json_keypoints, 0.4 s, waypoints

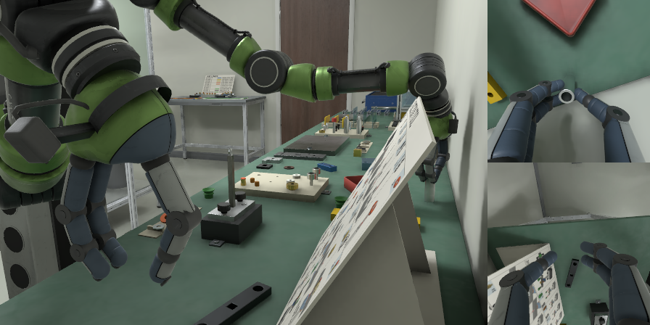R 504 -451 162, 0 0 -100, -100 -1 0, 35, tips 0 -26 145, 12 26 147, -12 26 147. L 760 292 64, -3 -5 -100, 50 86 -6, 12, tips 0 15 144, 12 -15 146, -12 -13 146. Base. Camera 711 -693 313, -39 89 -23, 92 39 -3
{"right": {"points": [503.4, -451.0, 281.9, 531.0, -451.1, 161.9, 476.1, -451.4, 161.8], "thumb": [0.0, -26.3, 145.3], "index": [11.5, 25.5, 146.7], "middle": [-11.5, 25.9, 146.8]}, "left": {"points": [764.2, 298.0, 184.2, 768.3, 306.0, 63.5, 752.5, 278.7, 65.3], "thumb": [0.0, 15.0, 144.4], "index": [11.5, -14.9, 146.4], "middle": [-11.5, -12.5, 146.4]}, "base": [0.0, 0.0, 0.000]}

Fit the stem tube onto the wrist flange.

{"right": {"points": [504.1, -450.9, 385.7, 531.8, -451.1, 265.7, 476.7, -451.4, 265.7], "thumb": [0.0, -26.2, 145.3], "index": [11.5, 25.3, 146.7], "middle": [-11.5, 26.3, 147.1]}, "left": {"points": [764.0, 298.3, 307.7, 765.4, 301.5, 187.4, 755.1, 283.8, 188.5], "thumb": [0.0, 5.6, 141.1], "index": [11.5, -5.9, 142.4], "middle": [-11.5, -4.6, 143.4]}}
